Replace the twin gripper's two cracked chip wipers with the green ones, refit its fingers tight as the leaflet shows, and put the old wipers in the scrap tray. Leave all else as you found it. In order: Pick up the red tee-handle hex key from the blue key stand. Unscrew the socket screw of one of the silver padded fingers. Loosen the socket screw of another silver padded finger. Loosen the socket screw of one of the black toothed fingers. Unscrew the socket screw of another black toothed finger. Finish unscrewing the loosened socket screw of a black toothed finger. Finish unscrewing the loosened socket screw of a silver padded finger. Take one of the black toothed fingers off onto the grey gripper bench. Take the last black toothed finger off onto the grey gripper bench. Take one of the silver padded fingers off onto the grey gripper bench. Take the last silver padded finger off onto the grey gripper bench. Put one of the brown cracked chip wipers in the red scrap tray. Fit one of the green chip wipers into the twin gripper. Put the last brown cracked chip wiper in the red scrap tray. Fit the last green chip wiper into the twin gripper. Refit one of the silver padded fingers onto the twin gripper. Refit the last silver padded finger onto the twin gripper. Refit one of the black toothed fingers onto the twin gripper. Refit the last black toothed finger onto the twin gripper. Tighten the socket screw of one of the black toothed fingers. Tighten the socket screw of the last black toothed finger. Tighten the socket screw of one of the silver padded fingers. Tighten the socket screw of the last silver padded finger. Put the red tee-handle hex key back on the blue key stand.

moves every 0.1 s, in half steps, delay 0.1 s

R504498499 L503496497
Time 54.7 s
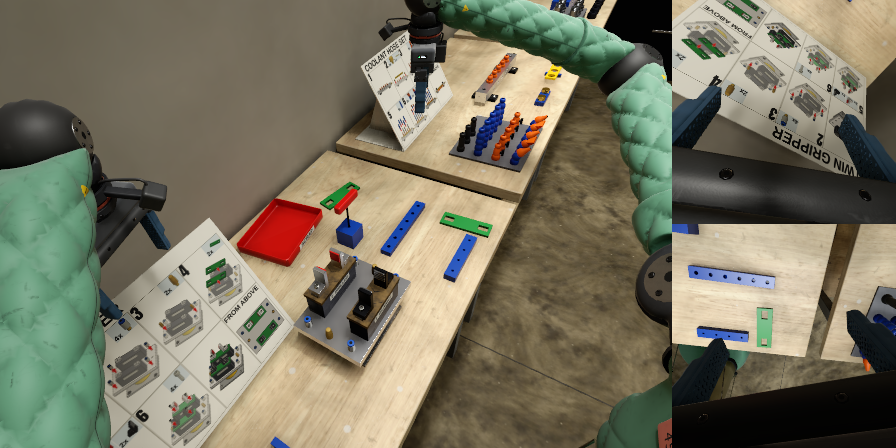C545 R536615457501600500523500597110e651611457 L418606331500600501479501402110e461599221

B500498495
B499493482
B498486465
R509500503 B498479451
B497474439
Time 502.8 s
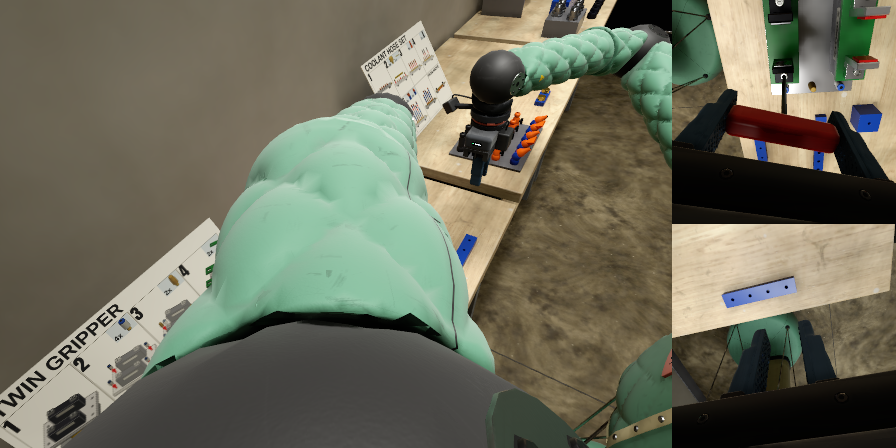C545 R559640411501600498556501583028e663608475 L505629363500600499442501582083e493533244

L500500496502608501500
L502500496502608501500e446560506
L502500496500606500500
L502500496500608500500
L500502496500608500500e452562508
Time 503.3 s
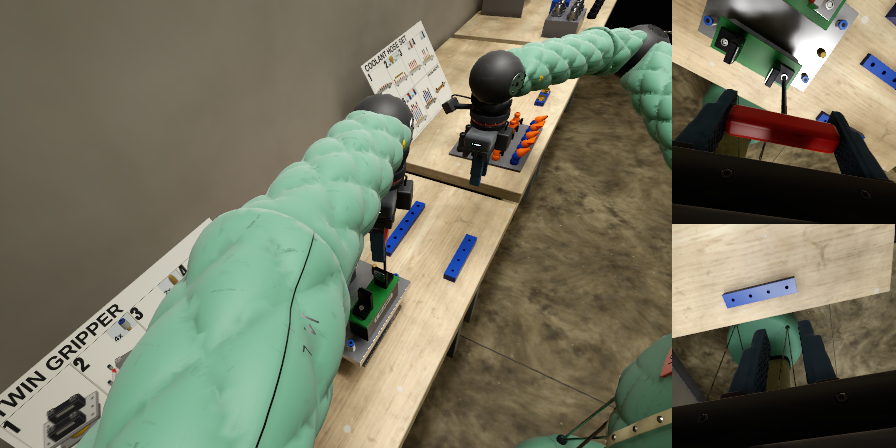C545 R559640411501600498556501583028e663608475 L505629363500600500535501594083e479547242

L500502496500606500500
L500502496500606500500
L497502496498608499500e463558513
L499502497498608499500
L500502496499610502500e470552517
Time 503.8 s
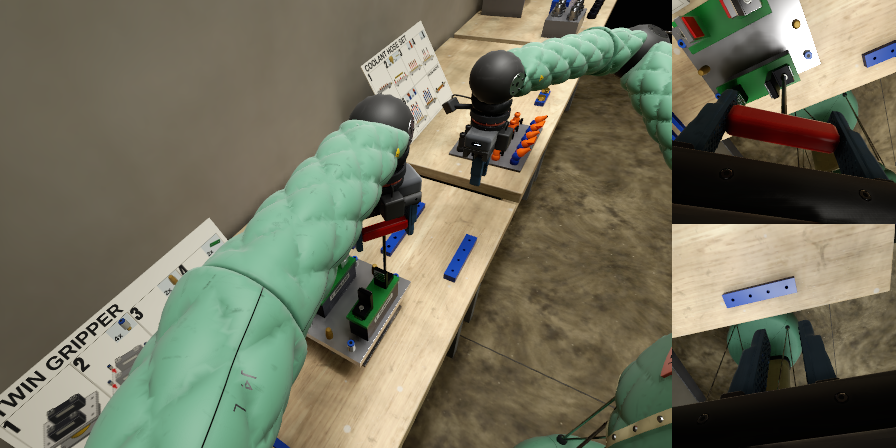C545 R559640411501600498556501583028e664608475 L504629363500600500597500524083e469562242

L500502496501608503500
L500502496499606502500e474550514
L500500496499606502500
L500500496499610502500e476548518
L499500497499608502500
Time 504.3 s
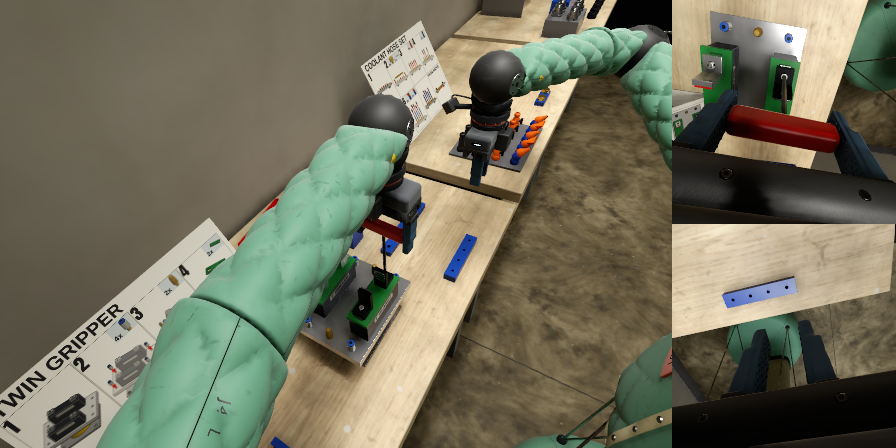C545 R559640411501600498556501583028e663609475 L505629363499600501574501433083e462574244

L499500497499608502500e480546519
L499500497499606502500
L499500497499598502500e483542517
L499496497499556502500
L501490498499508502500
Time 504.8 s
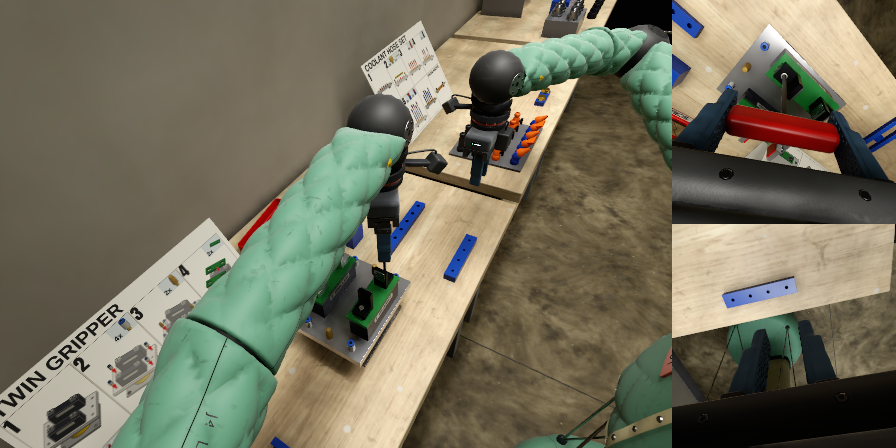C545 R559640411501600498556501583028e664609475 L505629363500600501488501401083e457585246

L499474497501478503500
L499460497501460503500
L501468498500432500500e515464501
L503484499500404500500e519458498
L502496496500392500500e518460495
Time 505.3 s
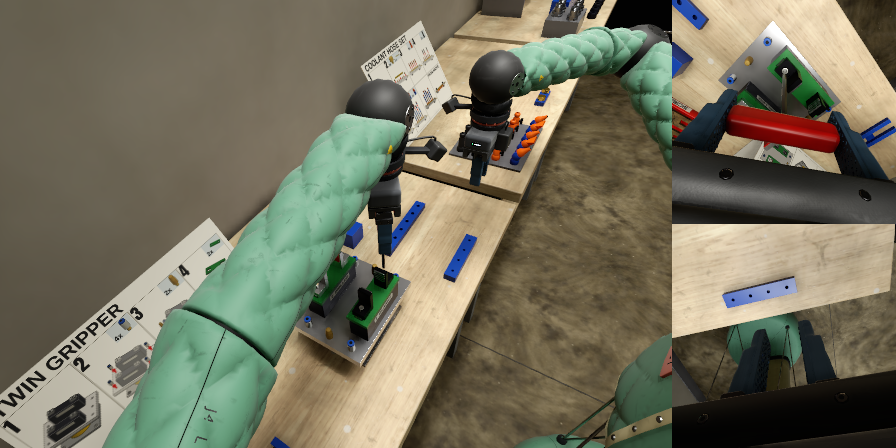C545 R559640411501600498556501583028e664609475 L504624364499600501511501401083e460580246

L502498496503390499500
L502498496503390499500e520460496
L502496496500392500500
L502494496500388500500e527454499
L500496496500390500500
